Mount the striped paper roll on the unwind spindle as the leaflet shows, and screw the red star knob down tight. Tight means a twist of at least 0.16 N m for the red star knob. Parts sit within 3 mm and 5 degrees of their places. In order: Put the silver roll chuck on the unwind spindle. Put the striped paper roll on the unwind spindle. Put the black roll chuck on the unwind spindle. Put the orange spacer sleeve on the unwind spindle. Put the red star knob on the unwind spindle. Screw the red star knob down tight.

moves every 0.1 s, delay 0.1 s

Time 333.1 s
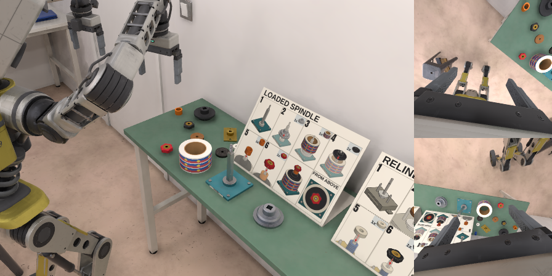C536 R468621490500600500412500547110e450596427 L397633565500600500588500453110e327595568

hold
R500498500 L500498500
R500492500e500492500 L500491500e500492500
R500483500e500483500 L500483500e500483500
R500477500e500478500 L500477500e500478499
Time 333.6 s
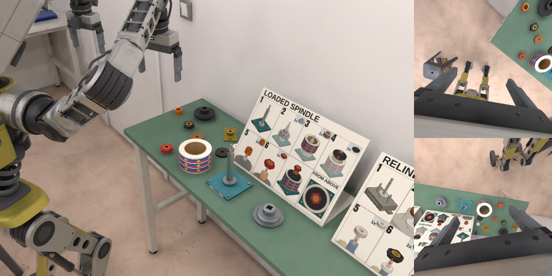C536 R468617490500600500412500547110e449592427 L397628565500600500588500453110e327591567

R500475500e499477501 L500475500e501478499
R500476500e499477501 L500476500e501478499
R500478500e500479500 L500479500e500479500
R500479500e500479500 L500479500e500479500
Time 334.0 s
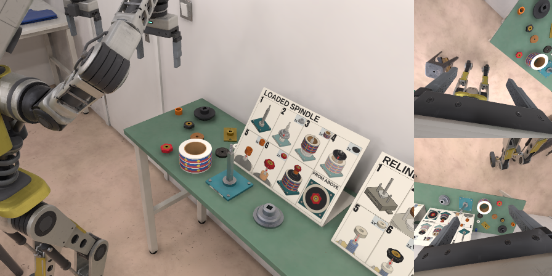C536 R468606490500600500412500547110e449582427 L397618565500600500588500453110e327582567

R500480500e500479500 L500480500e500479500
R500481500e500480499 L500481500e500480500
R500486500e502483498 L500486500e499482502
R500493500e502490498 L500493500e499488502
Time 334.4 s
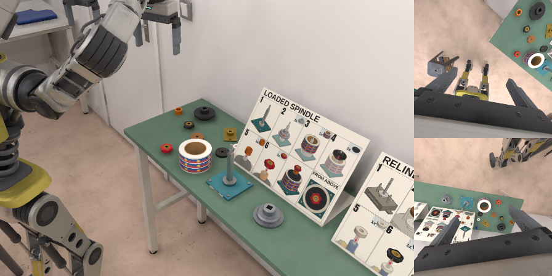C536 R468599490500600500412500547110e449575427 L397610564500600500588500453110e327575567

hold
hold
L500499500
hold
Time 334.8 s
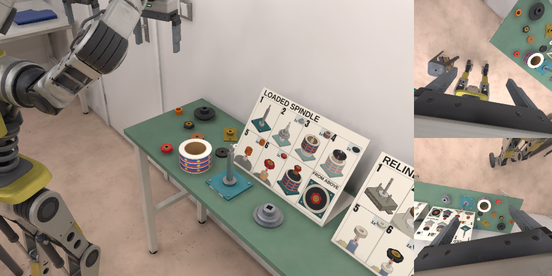C536 R468598490500600500412500547110e449573427 L397610565500600500588500453110e327572568

hold
B506500497
B518500492
B533500485
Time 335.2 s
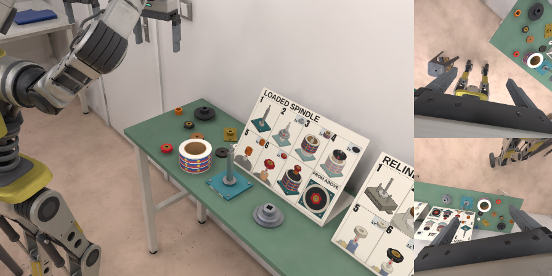C536 R469598490500600500412500547110e450573427 L398609565500600500588500453110e328572568

B546499480
B555499476
B558499474
B556498474
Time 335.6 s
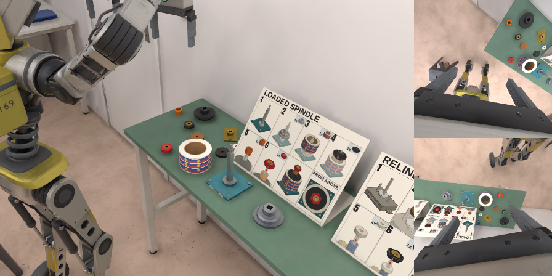C536 R482598502500600500416500554110e458573441 L417610582500600500584500446110e347572591

B551498477
B542499481
B529500487
B513500493
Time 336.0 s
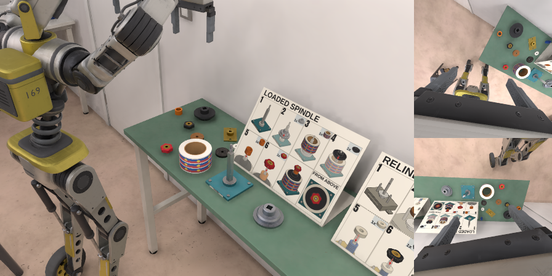C536 R492598510500600500419500558110e464573449 L432610594500600500581500442110e361572605

B502500492
B498500479
B499500461
L502500500 B500500447
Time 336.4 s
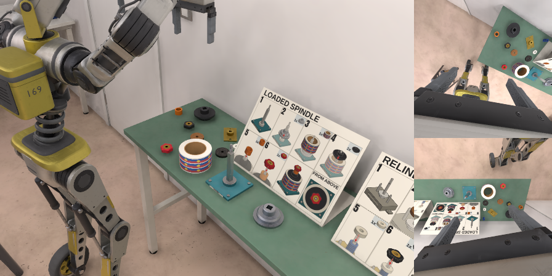C536 R492598503500600500423500564110e461573445 L437609590500600500577500436110e369572608

R501501499 B501500441
L500500499 B501500443
B500500451
B500500466
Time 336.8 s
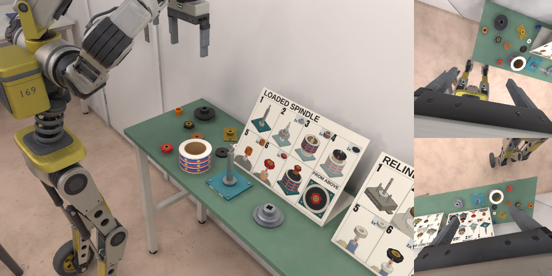C536 R489598484500600500434500575110e451573433 L448609579500600500567500425110e382572607

R500499501 B500500485
R500499502 L499500502
hold
hold
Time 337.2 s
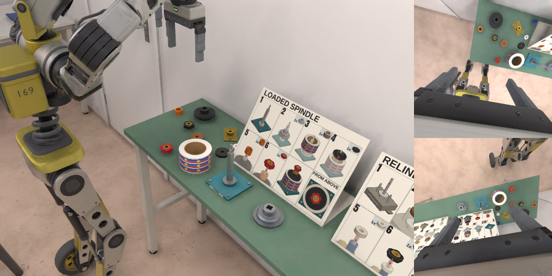C536 R488598480500600500437500578110e446573429 L451610576500600500563500423110e387572606

hold
R507509500499496501500e502499502
R514518500498491502500e503497505
R520525499497486503500e505496507
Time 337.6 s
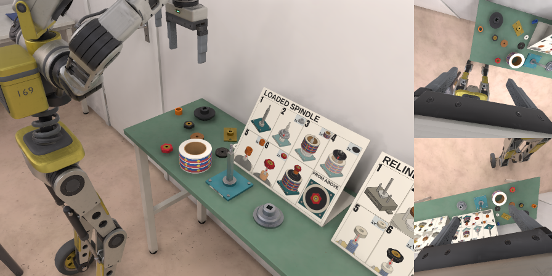C536 R490602480499600499432500573110e447572430 L451610576500600500563500423110e387572606

R522530497497484503500e510501506
R522532496497483503500e516507504
R521531496496482502500
R520529496496482502500
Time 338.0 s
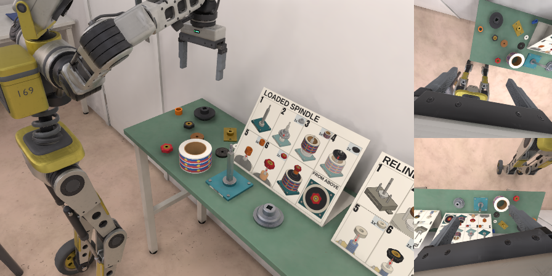C536 R500615478495600492415500553110e453574432 L451609576500600500563500423110e387572606

R518529495496482502500
R518528495496483501500
R518527495496483501500
R518526494496482501500
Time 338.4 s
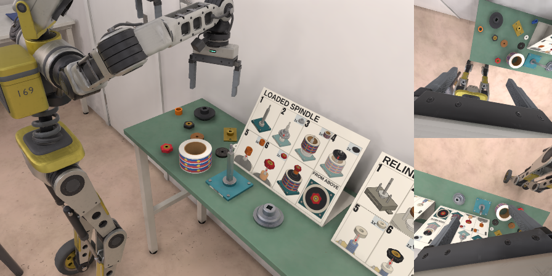C536 R508628476495599485404500529110e459579434 L451610576500600500563500423110e387572606

R518526494496482500460
R517526494496482500460
R516525493496483500460
R516525493496483500488
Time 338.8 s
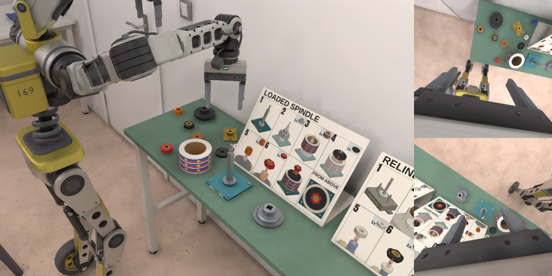C536 R515639473499598478400500502069e464583435 L451610576500600500563500423110e387572606

R516525492496482500500
R516524491497482499500
R516522491497482499500
R516521491496482499500
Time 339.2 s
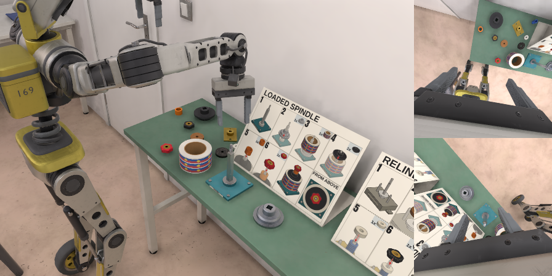C536 R522648470505597474402500478066e466587435 L451610576500600500563500423110e387572606

R516521492496482498500
R515521492497482498500
R514522492497483498500
R514523492497483498500
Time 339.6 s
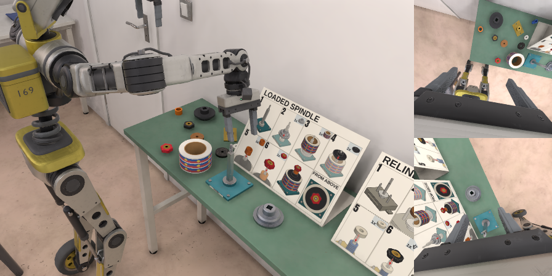C536 R529659466516595472413500450066e468592434 L451610576500600500563500423110e387572606

R514522492497482498500
R514521492497482497500e499510494
R514520492498482497500
R515520492498482497500
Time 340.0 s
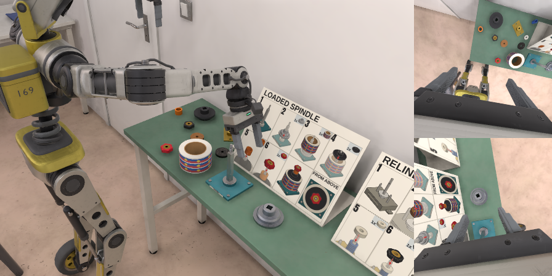C536 R535668462527593474430500428066e468597431 L451610576500600500563500423110e387572606

R515522492498482497500
R514522492498482497500
R513521492498482497500
R513521492499483496500
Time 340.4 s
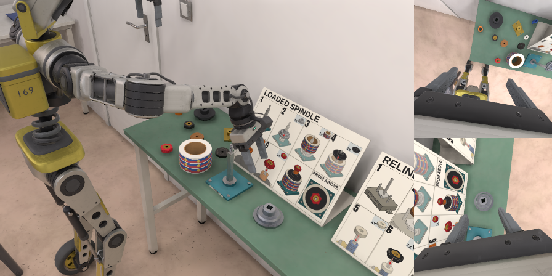C536 R541677459536591479450500414066e468602429 L451610576500600500563500423110e387572606

R513523492499483496500
R512524492499482496500
R512525492499482497500
R513526493499482496500
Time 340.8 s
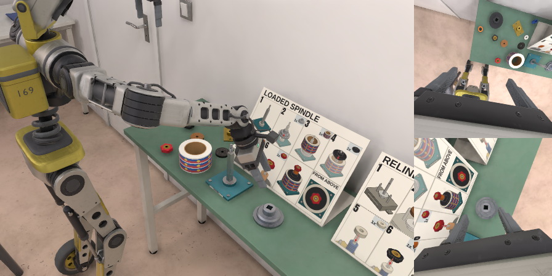C536 R546687456545588488474500403066e467607427 L451610576500600500563500423110e387572606

R513529493499483496500
R513528495500487497500
R510526496500492498500
R505520498
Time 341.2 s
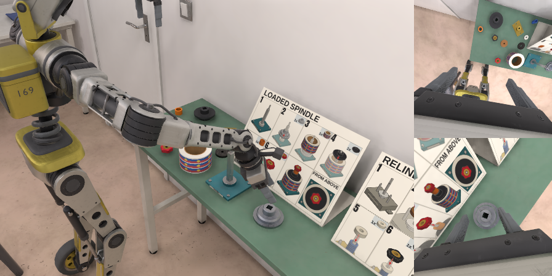C536 R552701453551586499498500400066e466623425 L451610576500600500563500423110e387572606

R502513499500499499500
R500506500
hold
hold
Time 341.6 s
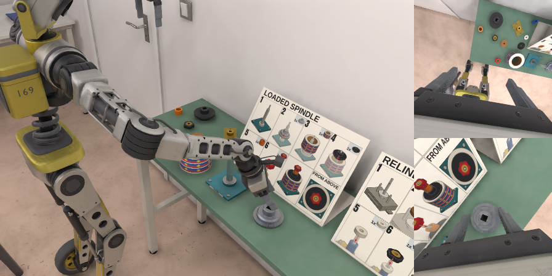C536 R553704453551586499499500400066e465627425 L451610576500600500563500423110e387572606

R500500500
R500502500
R500510501
R499519502
R499522502
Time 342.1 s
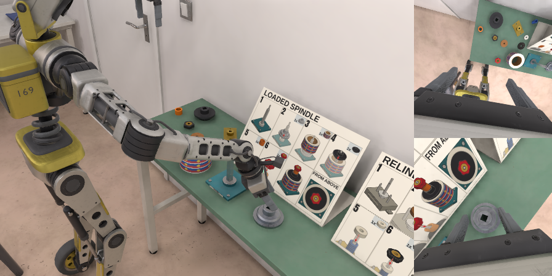C536 R552707453551586499499500400066e464632425 L451610576500600500563500423110e387572606

R499521501
R500516501
R500512500
R500506500
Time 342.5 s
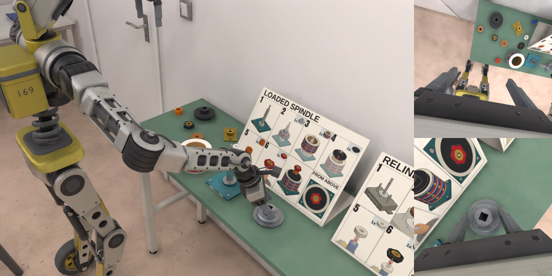C536 R552715454551586499499500400066e464639427 L451610576500600500563500423110e387572606

hold
hold
R500500500500499500460
R500500500500499500460
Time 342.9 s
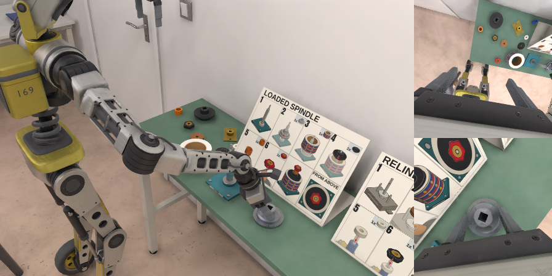C536 R552716454551586499499500400065e464640427 L451610576500600500563500423110e387572606

R500500500500500500460
R500500500500500500490
R500498500500500500490
R500488501500500500490
R500476501
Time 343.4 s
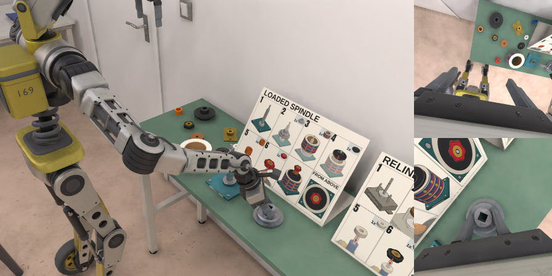C536 R552716453551586500499500400039e464638427 L451610576500600500563500423110e387572606

R500469500
R499471499
R500482499
R501493500
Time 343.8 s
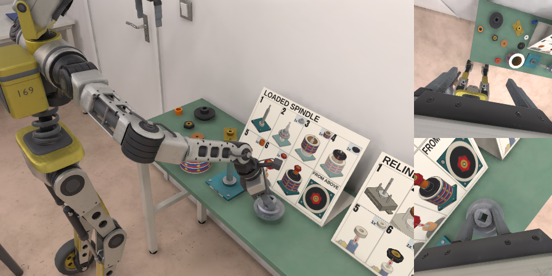C536 R552706453551586500499500400039e465628425 L451610576500600500563500423110e387572606

hold
hold
hold
hold
R497487504500501500500
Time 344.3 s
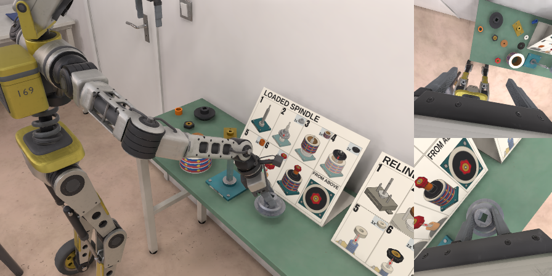C536 R552704453551586500499500400039e465626425 L451610576500600500563500423110e387572606

R494474510500503500500
R490463518500503499500
R484460523500503500500
R481458525500504500500
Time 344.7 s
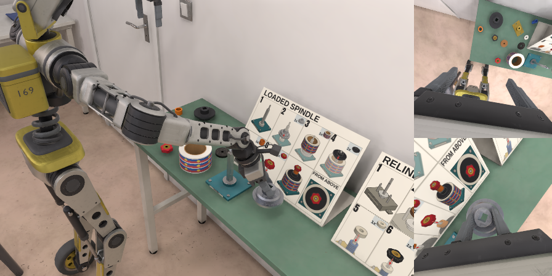C536 R549693459552585498496500400039e467608427 L451610576500600500563500423110e387572606

R479459526500504500500
R477462528500504500500
R476464531500505500500
R476467532500506500500e499481508
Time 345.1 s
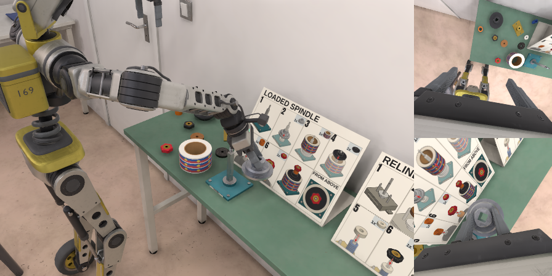C536 R539676471551586494489500401039e465594429 L451610576500600500563500423110e388572606

R475471532500507500500e501483510
R472479532500508500500e505486514
R471488532500509500500e510488519
R479502525500507500500e513493520
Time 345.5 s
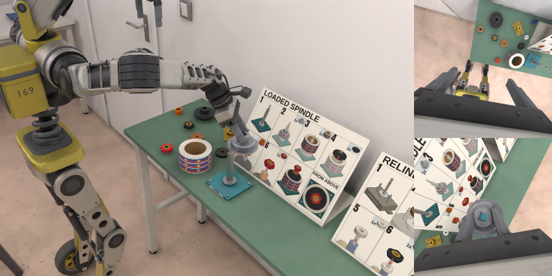C536 R529666483551586489480500402039e466589433 L451610576500600500563500423110e388572606

R488514516500504500500
R496516507
R499511502
R500505500
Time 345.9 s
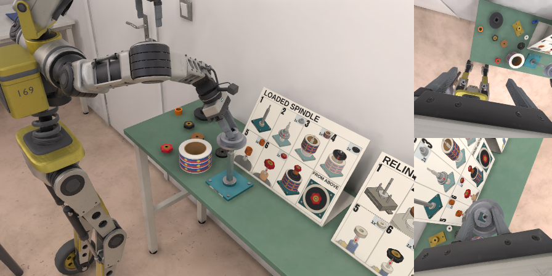C536 R523670490550586485473499404039e471587441 L451610576500600500563500423110e387572606

hold
hold
hold
R500507501
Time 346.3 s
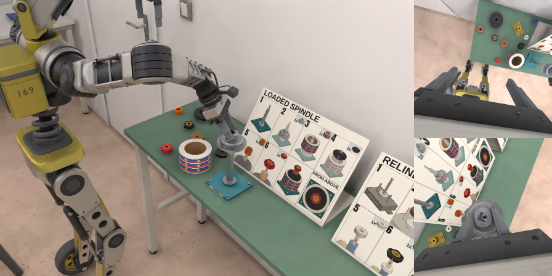C536 R523671490550586486473500404039e472588441 L451610576500600500563500423110e387572606

R500516502
R500521501
R500521501
R500521500
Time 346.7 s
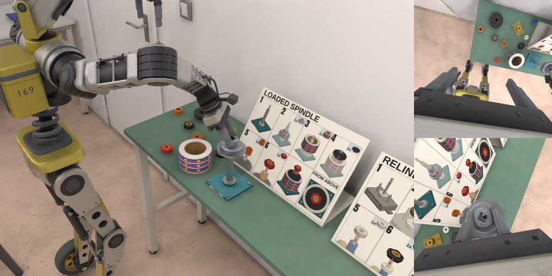C536 R523679491550586486473500404039e474590443 L451610576500600500563500423110e387572606

R500521500
R500522500
R499521500
R500521500
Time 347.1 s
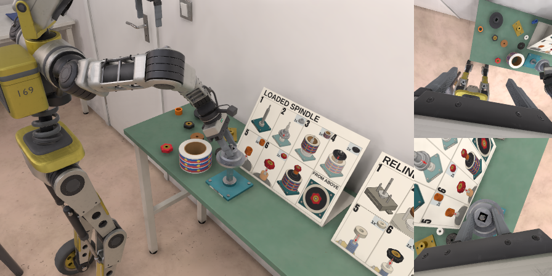C536 R523690491550586485473500404039e479595448 L451610576500600500563500423110e387572606

R500521500
R499521500
R499520501
R499520501
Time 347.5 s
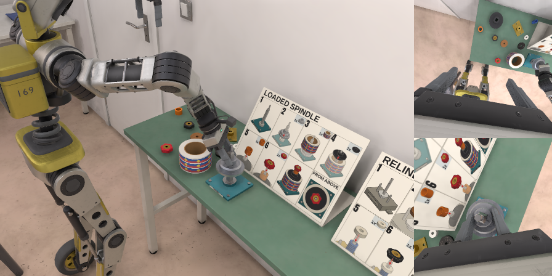C536 R523698491550586486473500404039e481598451 L451610576500600500563500423110e387572606

R499520500
R499519500
R499517500
R499514501
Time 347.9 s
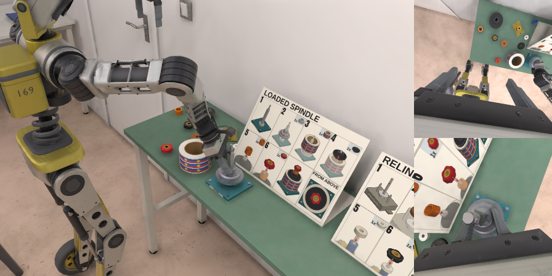C536 R523708491550585486473500404039e485604457 L451610576500600500563500423110e387572606

R499510501
R498505501
hold
hold
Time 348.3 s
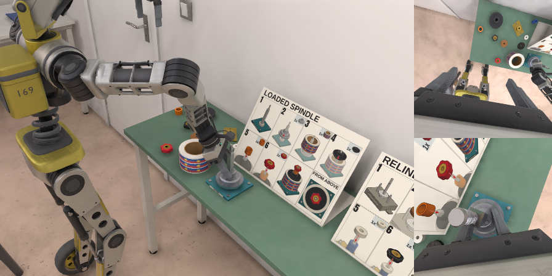C536 R523711491550585486473500404039e486605458 L451609576500600500563500423110e387572606

hold
R499502500500500501515
hold
hold
hold
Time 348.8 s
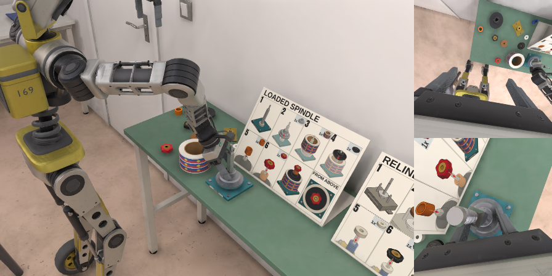C536 R523711491550586486473500404054e486606458 L451610576500600500563500423110e387572606

R499493500
R500482500
R496472500500498500500
R488467502500494501500
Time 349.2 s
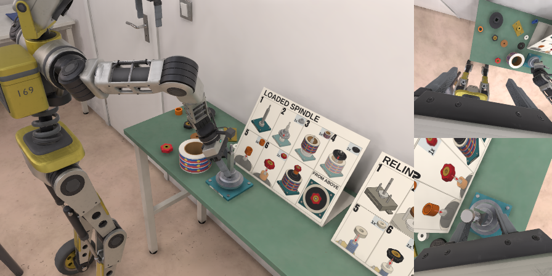C536 R523706491550586486473500404054e485603457 L451610576500600500563500423110e387572606

R478469505500489501500
R470476509500484500500
R467483513500482500496
R467487518500481500500
